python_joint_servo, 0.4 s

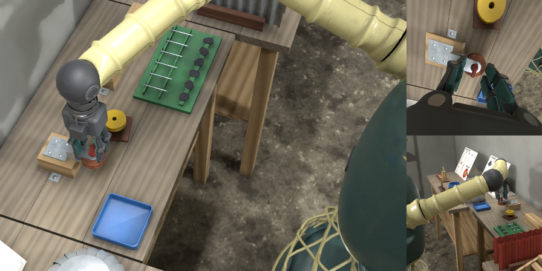R joints 108 3 79 78 109 84 -25, 744 235 110, 0 0 -100, -99 -13 0, 42. Torso joints 454. Camera 239 833 1277, 21 -52 -83, -91 -42 4
arm.servo_j([1.883, 0.051, 1.383, 1.366, 1.911, 1.471, -0.429])
arm.gripper.move(0.042)
torso.move(0.454)

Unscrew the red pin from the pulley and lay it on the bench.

arm.servo_j([1.882, 0.051, 1.381, 1.368, 1.910, 1.468, -0.420])
arm.gripper.move(0.002)
